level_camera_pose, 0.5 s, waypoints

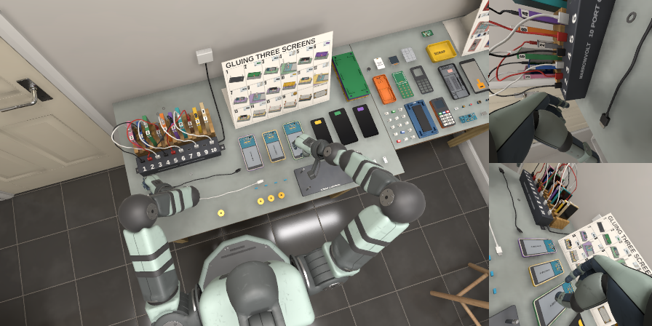R 219 1098 345, -1 100 0, -66 0 75, 11, tips 12 23 104, 13 56 105, 5 36 62, -8 34 55. L -324 1184 216, -54 81 -22, 41 2 -91, 59, tips 13 10 103, 13 -88 104, 5 -36 62, -8 -34 55. Base. Camera 1253, 2 96 26, 100 -2 0
R555775336499600500434500575011t500500500i500500500m500500500r500500500 L419796304446581478541502409059t500500500i500500500m500500500r500500500 B500500500

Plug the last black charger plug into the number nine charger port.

Rm500500501r500499500 L420800304445581479539503408037t500488501i500520501
